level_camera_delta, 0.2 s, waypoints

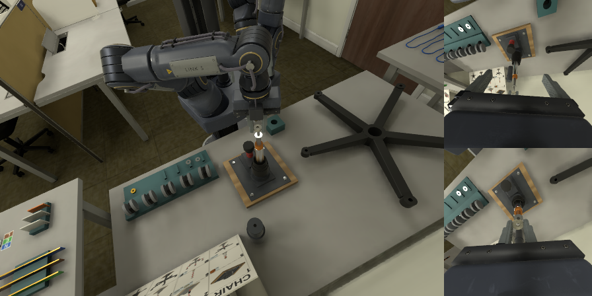R 21 438 373, 0 100 0, 99 0 -10, 22. L 22 412 575, 1 85 -52, 100 0 3, 110. Base. Camera 1426, -15 80 58, 98 18 0

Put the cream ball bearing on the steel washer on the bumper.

R501503500500500500498 L500500500500500500499 B500500500
